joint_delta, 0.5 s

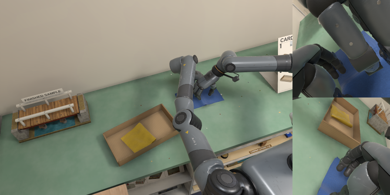R joints 84 60 -80 101 116 -50 -35, 571 -49 85, 0 0 -100, 11 99 0, 43, tips 17 16 124, 26 76 125, 6 76 124, -15 77 121. L joints 76 9 -42 37 88 -78 -64, 670 -60 33, 0 0 -100, 10 99 0, 43, tips 17 -17 124, 26 -76 124, 6 -77 124, -15 -77 121. Torso joints 608. Camera -50 464 1027, 60 -19 -77, -38 -92 -7

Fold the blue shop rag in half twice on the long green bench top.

R500500500500500500500499t500500500i500500500m500500499r500500500 L499490499481498508482501t500500500i500501500m500501500r500501500
